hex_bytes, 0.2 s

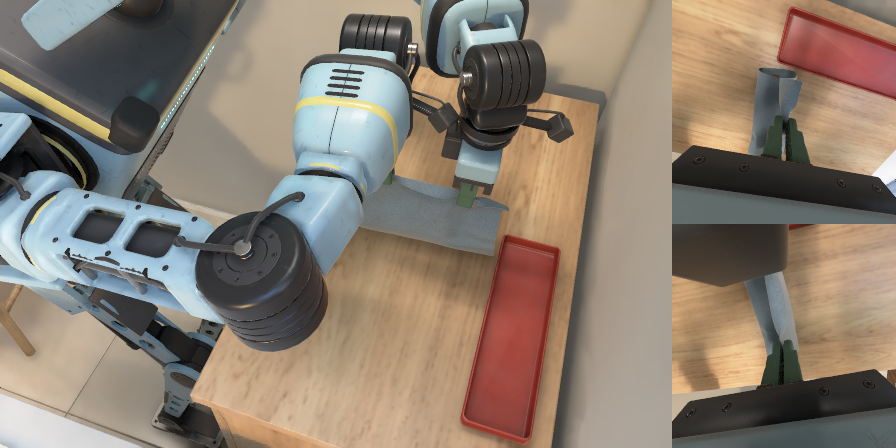R 63 639 578, 10 99 0, -28 3 -96, 3. L 170 643 542, -2 100 4, -28 3 -96, 7. Base. Camera 771, -1 79 61, 100 1 0

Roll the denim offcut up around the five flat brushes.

8047D57FF800800800FFF8017D880F800800800F26800800800
